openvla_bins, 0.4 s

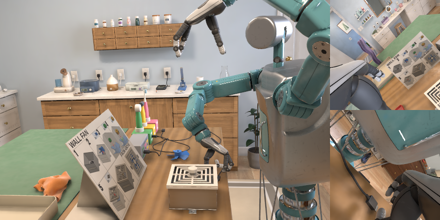R 201 242 1234, -7 99 -8, 93 4 -35, 19, tips 17 24 106, 17 71 108, 6 44 74. L 97 -160 871, 5 97 25, 99 -2 -14, 96, tips 15 12 123, 21 -106 124, 4 -106 125. Base. Camera 580, -5 -97 -25

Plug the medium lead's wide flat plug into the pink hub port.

129 134 132 128 126 128 51 128 128 128 128 128 128 128 128 128 128 128 128 128 128 128 255 128 128 128 128 128 128 128 128 128 128 128 128
